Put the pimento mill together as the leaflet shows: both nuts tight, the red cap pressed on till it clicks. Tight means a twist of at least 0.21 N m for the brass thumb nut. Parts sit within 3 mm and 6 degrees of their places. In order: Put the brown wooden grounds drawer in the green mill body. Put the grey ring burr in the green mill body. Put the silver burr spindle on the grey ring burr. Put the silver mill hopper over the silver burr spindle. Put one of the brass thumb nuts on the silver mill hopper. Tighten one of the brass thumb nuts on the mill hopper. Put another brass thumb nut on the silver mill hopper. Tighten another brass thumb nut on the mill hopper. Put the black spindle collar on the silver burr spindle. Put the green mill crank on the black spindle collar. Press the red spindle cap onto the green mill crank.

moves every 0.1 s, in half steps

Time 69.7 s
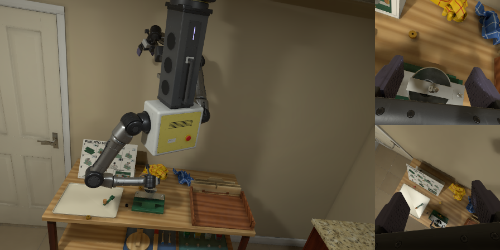C524 R440579688464582546575496566094e526579687 L478773608499564577597483516094e401732548

L461482566462432430460e493500513
L461524568460422431500e506506513
L464554562459416437500e518512514
L467574555458412443464
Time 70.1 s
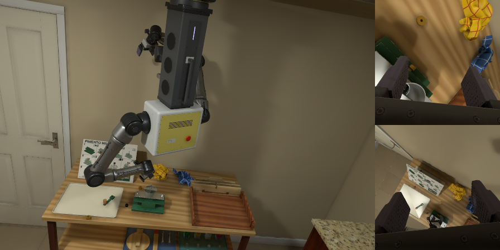C524 R440578688464582546575496566094e526579687 L470776621498583556558455568077e402733551

L468582551459408450500
L469584547459406458500
L471582545458402466500
L471582545458400474500
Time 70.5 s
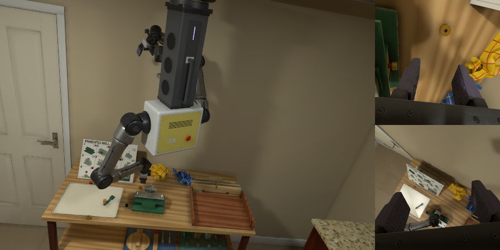C524 R440579688464582546575496566094e526579687 L463793631499596528486472595050e413739555

L472580543459402480500
L474574540466416487500
L477564538474434495500
L482548531486462499500
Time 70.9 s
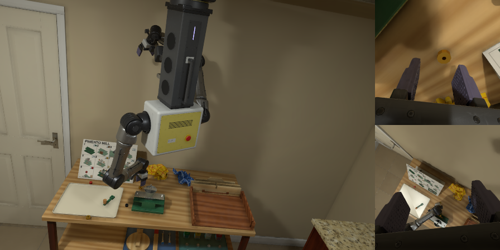C524 R440579688464582546575496566094e526579687 L458808639500600503431498572050e427744564

L486532522494484501500
L492516509
hold
hold
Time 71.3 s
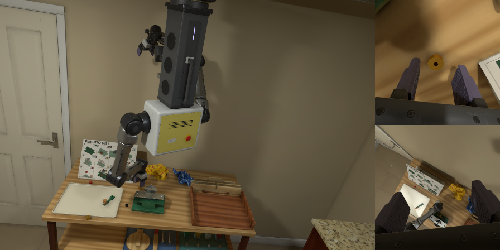C524 R440579688464582546575496566094e526579687 L456813642500600500426500567050e429745568

L500500500500500500500
L500504502
L507518507
L512532512
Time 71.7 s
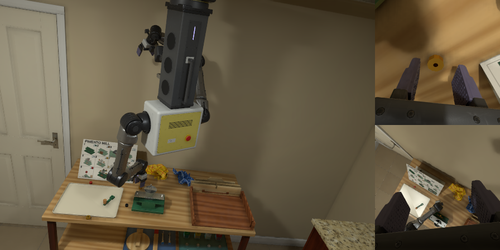C524 R440579688464582546575496566094e526579687 L457815643500600500426500567050e430745569

L512540510
L507540507
L504534503
L502526500
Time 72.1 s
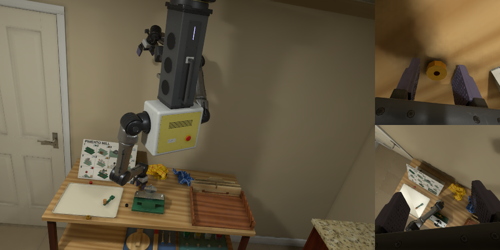C524 R440579688464582546575496566094e526579687 L458823644500600500426500567050e433745573

L500514500
hold
hold
L500500500500500500460
L500500498500500500460
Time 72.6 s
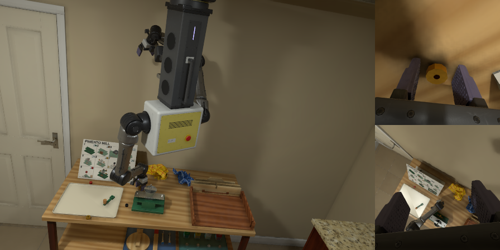C524 R440579688464582546575496566094e526579687 L458824644500600500426500567050e434745574

L500500500500500500460
hold
L500500500500500500460
L500500500500500500464
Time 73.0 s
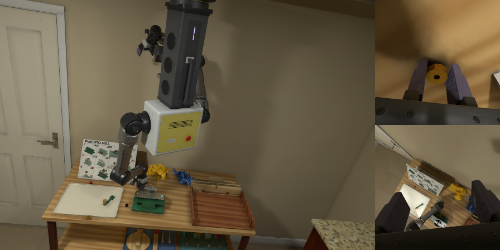C524 R440579688464582546575496566094e526579687 L458824644500600500426500567029e434745574

hold
hold
L500496500
L500478500
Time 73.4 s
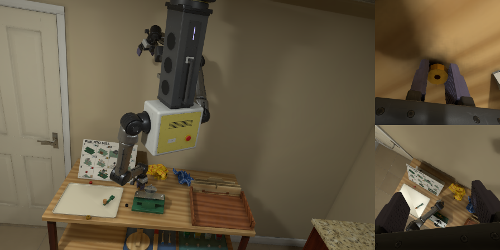C524 R440579688464582546575496566094e526579687 L458823644500600500426500567027e434745574

L500458500
L500454500
L500462500
L500478498
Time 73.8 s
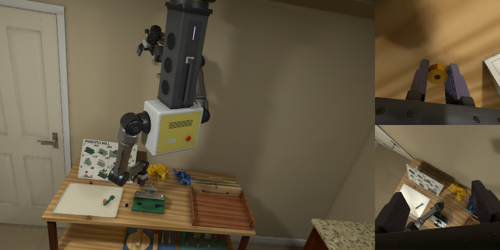C524 R440579688464582546575496566094e526579687 L458815644500600500426500567027e432745571

hold
hold
hold
L501484484500490500500
L501466464500476500500
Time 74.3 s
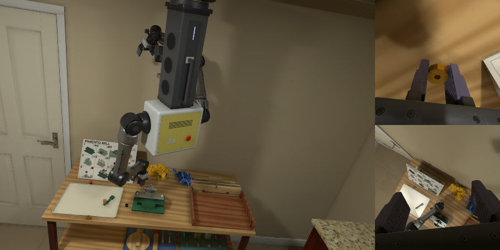C524 R440578688464582546575496566094e526579687 L458813643500600500424500565027e431745569

L501450439500448500500
L499442431500422500500
L500438423500406500500
L500438423500402500500
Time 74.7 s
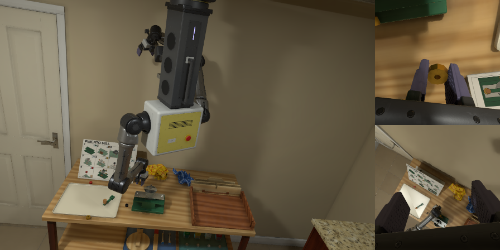C524 R440579688464582546575496566094e526579687 L458802630500600500403500522027e438744551

L500438423500402500500
L499440420498402500500
L499446416498402502500
L499456416498406502500
